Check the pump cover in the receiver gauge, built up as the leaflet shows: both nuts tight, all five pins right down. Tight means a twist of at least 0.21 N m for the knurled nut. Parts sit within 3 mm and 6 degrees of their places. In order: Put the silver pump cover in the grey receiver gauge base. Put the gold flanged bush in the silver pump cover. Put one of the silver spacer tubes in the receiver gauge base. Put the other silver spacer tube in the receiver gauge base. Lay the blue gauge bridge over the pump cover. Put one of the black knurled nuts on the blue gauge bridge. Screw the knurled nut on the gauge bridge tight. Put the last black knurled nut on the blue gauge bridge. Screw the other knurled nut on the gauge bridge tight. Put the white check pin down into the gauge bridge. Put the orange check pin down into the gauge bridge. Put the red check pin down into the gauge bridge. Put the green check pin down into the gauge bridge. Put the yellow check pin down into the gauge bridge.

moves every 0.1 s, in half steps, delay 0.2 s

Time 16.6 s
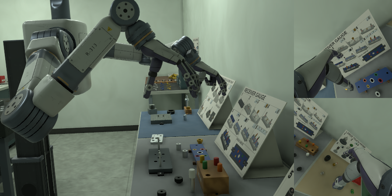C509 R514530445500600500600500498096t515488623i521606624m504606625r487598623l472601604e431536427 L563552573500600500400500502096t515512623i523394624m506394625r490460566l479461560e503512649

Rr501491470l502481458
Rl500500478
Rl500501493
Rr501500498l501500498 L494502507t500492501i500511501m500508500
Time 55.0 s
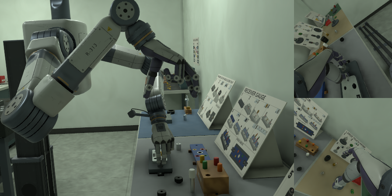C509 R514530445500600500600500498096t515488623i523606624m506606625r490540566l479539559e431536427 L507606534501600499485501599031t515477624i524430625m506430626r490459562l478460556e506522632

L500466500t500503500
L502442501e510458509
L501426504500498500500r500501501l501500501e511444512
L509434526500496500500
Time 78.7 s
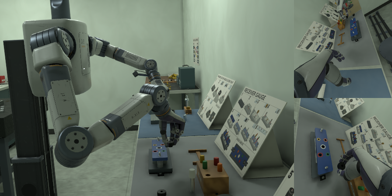C509 R517589534500600500564500577021t516528624i524563625m507563625r490542557l478541551e447567461 L513578653500600500459500591068t515495624i523412625m506412625r490460565l478461559e434498699

R480498613500480500500
R479500612500480500500
R479500610500480500500
R481500605500480500500e546492559
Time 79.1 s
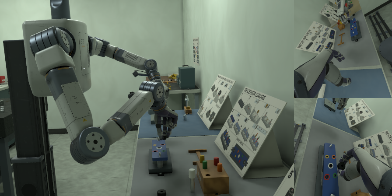C509 R513588558500600500551500586021t516528624i524563625m507563625r490542556l478541551e455571477 L513577653500600500459500591068t515495624i523412625m506412625r490460565l478461559e434498699

R486512577501484498500e538490536
R491522545502490501500e515496521
R496520520502494501500
R498510506
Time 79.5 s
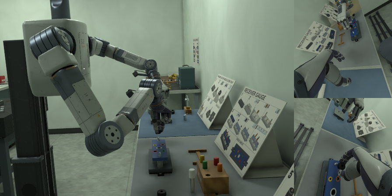C509 R509590579500600499538501592021t516528624i524563625m507563625r490542556l478541551e464570490 L513578653500600500459500591068t515495624i523412625m506412625r490460565l478461559e434498699

hold
hold
hold
R502506501
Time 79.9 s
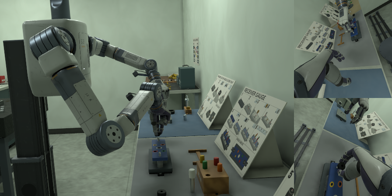C509 R508592582500600500536500593021t516528624i524563625m507563625r490542556l478541551e464570491 L513577653500600500459500591068t515495624i523412625m506412625r490460565l478461559e434498699

R504510501498500499500
R502510501
R501506502
R500506500
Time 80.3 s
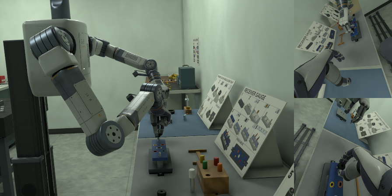C509 R509594582500600499536501593021t516528624i524563625m507563625r490542556l478541551e464571491 L513578653500600500459500591068t515495624i523412625m506412625r490460565l478461559e434498699

R500506500
R500506500
R500506500
R500508500
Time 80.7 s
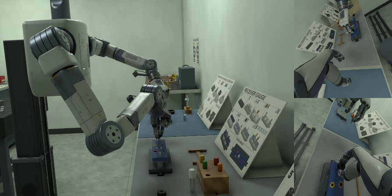C509 R509595582500600499536501593021t516528624i524563625m507563625r490542556l478541551e464571491 L513578653500600500459500591068t515495624i523412625m506412625r490460565l478461559e434498699

R500510500
R500510500
R500508500
hold
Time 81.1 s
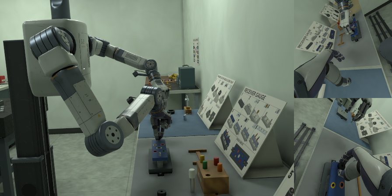C509 R509597582500600499536501593021t516528624i524563625m507563625r490542556l478541551e463571491 L513578653500600500459500591068t515495624i523412625m506412625r490460565l478461559e434498699

R501504498
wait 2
Re514492487
Re540472470
Rt503520494m499491497r500501500e560456459
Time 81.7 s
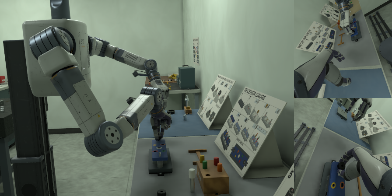C509 R509597582500600499536501593021t516528624i524563625m507563625r490542556l478541551e463571491 L513578653500600500459500591068t515495624i523412625m506412625r490460565l478461559e434498699

Re564448458
Re564442464
Re563438470
Re559436475
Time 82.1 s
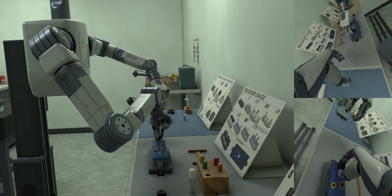C509 R509597582501600499536501593021t516528624i524563625m506563625r490543556l478541551e473563484 L513578653500600500459500591068t515495624i523412625m506412625r490460565l478461559e434498699

Re557432483
Re555430489
Re552428494
Re549426502
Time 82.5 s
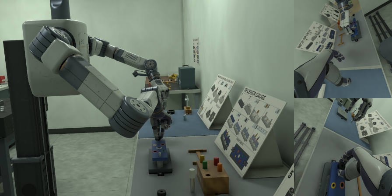C509 R508597582501600499536501593021t516528624i524563625m506563625r490543556l478541551e486549479 L513577653500600500459500591068t515495624i523412625m506412625r490460565l478461559e434498699

Re546424507
R501504498499514502500e531448509
R499504498500552500500
R499502498502586501500e468568518
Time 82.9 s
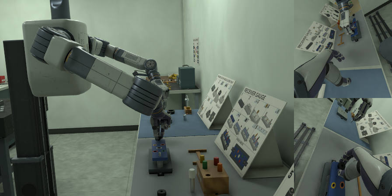C509 R508597582501600499536501593021t516528624i524563625m506563625r490543556l478541551e497534478 L513577653500600500459500591068t515495624i523412625m506412625r490460565l478461559e434498699

R499502498502602501500
R499502498500606500500e466574563
R499502498498606499500t501519494
R500502500498606499500e472550590
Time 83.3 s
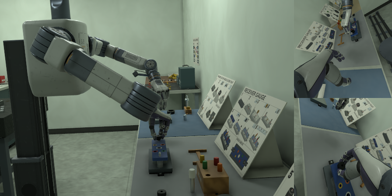C509 R508597582499600500578500563021t517528624i524564625m506563625r490543556l478541551e493543483 L513578653500600500459500591068t515495624i523412625m506412625r490460565l478461559e434498699

R500502500498604499500e475538597
R499502498498592499500
R499502498498556499500
hold
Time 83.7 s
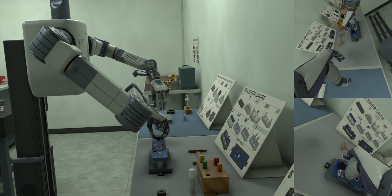C509 R508597582499600501600501491021t516528624i524564625m506563625r490543556l478541551e487554500 L513577653500600500459500591068t515495624i523412625m506412625r490460565l478461559e434498699

hold
R501500498500504500500t501518495i499491498m500492497
R500500500500510500500t500508498i499496499m500496499
R500502500498512499500t500499500i500501500m500501500
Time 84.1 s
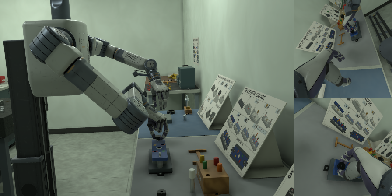C509 R508597582500600501594500467021t516528624i524564625m506563625r490543556l478541551e484557507 L513578653500600500459500591068t515495624i523412625m506412625r490460565l478461559e434498699

R500502500498512499500t500498500i500503500m500503500
Rt500496500i500504500m500504500
Rt500492500i500509500m500510500r500499502l500499502
Rr500500504l500498505
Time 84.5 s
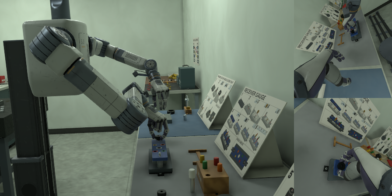C509 R508597582500600500591500460025t516526624i524565625m506565625r490543556l478541551e483557509 L513578653500600500459500591068t515495624i523412625m506412625r490460565l478461559e434498699

Rt499497500r500499504
R502500499m500501500r500497504
R512500493r500498504l501500502
R526500491500498500500r500499505e512488487
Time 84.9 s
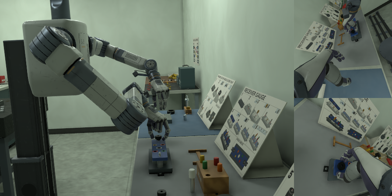C509 R508597582500600500591500459041t516519624i524574625m506574625r490542560l478539555e483558510 L513578653500600500459500591068t515495624i523412625m506412625r490460565l478461559e434498699

R527500499500488500500l500500502e516484488
R524500511500478500500l500500502e517484490
R525500515500474500500t502507500
R528500510501472498500t503510500l500500502
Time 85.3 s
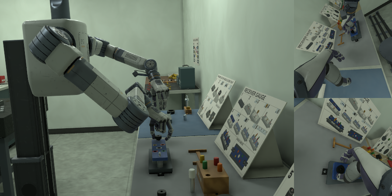C509 R512597581500600500593500462047t513513624i524574625m506574625r490540565l479539557e484556508 L512577653501600500459500591068t515495624i523412625m506412625r490460565l478461559e434498699

R529500502501472498500t503514500
R525502493500474500500t500516499
R520502487500472500500t496517498
R514502481500470500500t492513498
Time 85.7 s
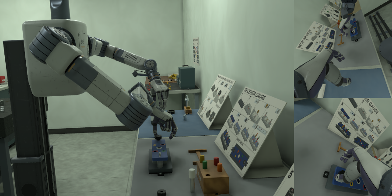C509 R516597584500600500598500482049t519511625i524574625m506574625r490540566l478539560e488553505 L512578653500600500459500591068t515495624i523412625m506412625r490460565l478461559e434498699

R502502480500470500500t490507499e511484453
R493502481500472500500t492500500
R484502489500470500500t494495501
R482500497500470500500t497492501
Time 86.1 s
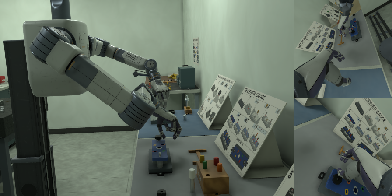C509 R519597582500600500600500502029t517531623i524574625m506574625r490540566l478539560e490550497 L513578653500600500459500591068t515495624i523412625m506412625r490460565l478461559e434498699

R478500504500472500500t500491501
R477500508502472501500t502490501
R477500516502472501500t504490501
R479500523500472500500t506491501e508488500
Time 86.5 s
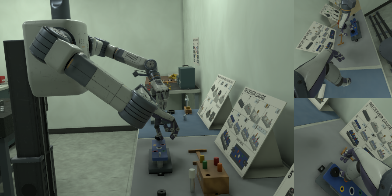C509 R516598580500600500597500523032t510527623i524574625m506574625r490540566l478539560e491548491 L513578653500600500459500591068t515495624i523412625m506412625r490460565l478461559e434498699

R485500529500472500500t508494501e513484506
R493498533502472501500t509498501
R501500532502472501500t508502501
R509498527500472500500t506506500
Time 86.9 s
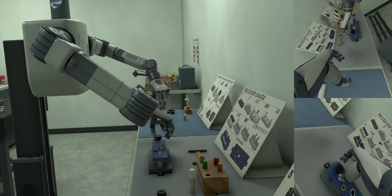C509 R512598584501600500590500543046t510513624i524574625m506574625r490540566l478539560e492545489 L513577652500600500459500591068t515495624i523412625m506412625r490460565l478461559e434498699

R515498519500474500500t503509500
R519498514502474501500t500511500
R521500506502472501500t498512499
R524500496501472498500t494511499
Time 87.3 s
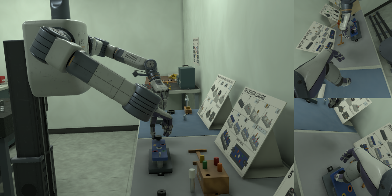C509 R512598589500600500579500561049t520511625i524574625m506574625r490540566l478539560e495542490 L512577653500600500459500591068t515495624i523412625m506412625r490460565l478461559e434498699

R520500489501472498500t492507499
R516500482500472500500e513468477
R507504477500472500500t488498500e511468474
R497504474498472499500t488493501
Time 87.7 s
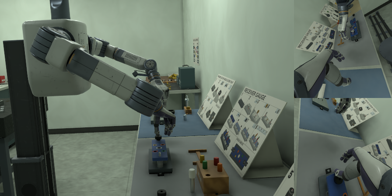C509 R515597591500600501565499576034t524526624i524574625m506574625r490540566l478539560e497538488 L512578653500600500459500591068t515495624i523412625m506412625r490460565l478461559e434498699

R485504479498472499500t491489501
R477504485500472500500t496486502
R473502494502472501500t500488501
R471500500499472502500t504491501
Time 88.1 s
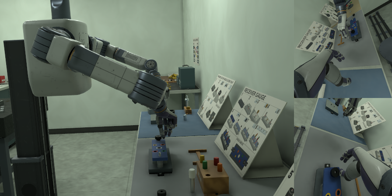C509 R515597586501600500548500588032t510528623i524574625m506574625r490540566l478539560e499532483 L513578653500600500459500591068t515495624i523412625m506412625r490460565l478461559e434498699

R473500509499472502500t506495501
R477500516500472500500t507499501
R484500520500472500500t506502501
R488498521500472500500t505506500
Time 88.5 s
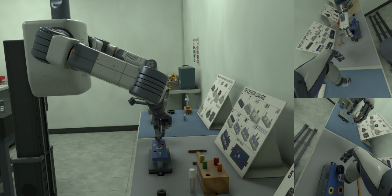C509 R509598586500600500529500596047t509513624i524574625m506574625r490540566l478539560e501528483 L513577653500600500459500591068t515495624i523412625m506412625r490460565l478461559e434498699

R495498524500472500500t504509500e518468532
R502500523502472501500t502512499
R511498520502472501500t499514499
R517498513500472500500t495515499
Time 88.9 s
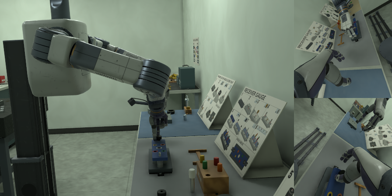C509 R505598589500600500508500600051t518509625i524574625m506574625r490540566l478539560e504523488 L513577652500600500459500591068t515495624i523412625m506412625r490460565l478461559e434498699

R522500504501472498500t492510499
R526500497501472498500
R521502485500470500500t488499499
R512504479500470500500t490494500
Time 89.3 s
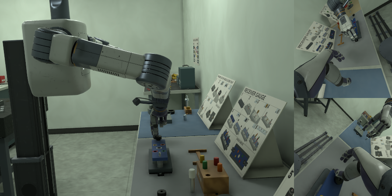C509 R506598593500600500487500599033t523526624i524574625m506574625r490540566l478539560e505520493 L512577653501600500459500591068t515495624i523412625m506412625r490460565l478461559e434498699

R503504474500472500500t493490501
R496504472500472500500t497487502
R489504472498472501500t501486503e498504493
R485504473498474501500t505488502
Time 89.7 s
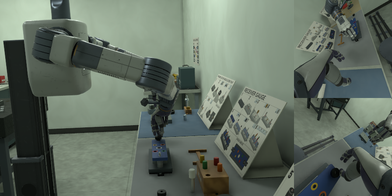C509 R509597590500600501467499594029t509530622i524574625m506574625r490540566l478539560e504523492 L513578653500600500459500591068t515495624i523412625m506412625r490460565l478461559e434498699

R493502473499484502500t508492502
R506500473500494500500t508497501
R510498480t505502500
Rt502505500
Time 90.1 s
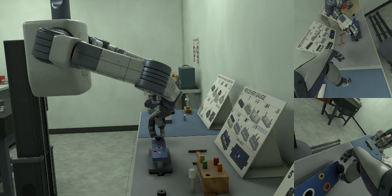C509 R507598584500600500451500587045t511515624i524574625m506574625r490540566l478539560e504524490 L513578653500600500459500591068t515495624i523412625m506412625r490460565l478461559e434498699

hold
hold
R492500514
R485500523
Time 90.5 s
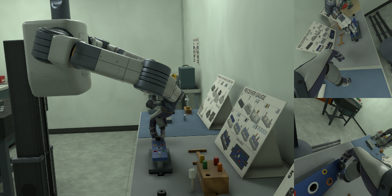C509 R508598582500600500450500587042t516518625i524574625m506574625r490540566l478539560e503524488 L513578653500600500459500591068t515495624i523412625m506412625r490460565l478461559e434498699

R479502517500492500500
R476500504500482500500t500502499
R472500503499478502500t500506499
R473500509499478502500t502508499
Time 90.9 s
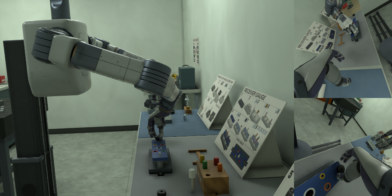C509 R506598585501600500449500586045t515515625i524574625m506574625r490540566l478539560e504524490 L513577653500600500459500591068t515495624i523412625m506412625r490460565l478461559e434498699

R477500516502478501500t502510499
R481500522502478501500t500513499e502502530
R491500524500478500500t497514499
R504498524500478500500t493513499
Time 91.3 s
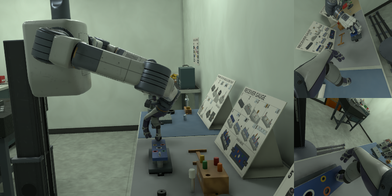C509 R501598585500600500436500577048t519511625i524574625m506574625r490540566l478539560e504526493 L513577652500600500459500591068t515495624i523412625m506412625r490460565l478461559e434498699

R513500518502478501500t490508499
R520500512502476501500t489502499
R521502500500476500500t491496500
R521502491500478500500t495492501
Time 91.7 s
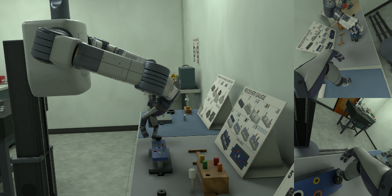C509 R500598589500600500425500566030t519529623i524574625m506574625r490540566l478539560e504526500 L512577653500600500459500591068t515495624i523412625m506412625r490460565l478461559e434498699

R518502482500478500500t498490501
R513502477500478500500t501488502
R508502473500478500500t504487502
R500502471500478500500t506489502e503492497
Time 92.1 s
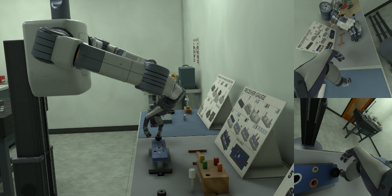C509 R504598589500600501414499552031t508529622i524574625m506574625r490540566l478539560e504527505 L513578653500600500459500591068t515495624i523412625m506412625r490460565l478461559e434498699

R492502471498480499500t509494501
R482500474498480499500t510499501
R476500483500478500500t508503500
R476500491500478500500t505505500
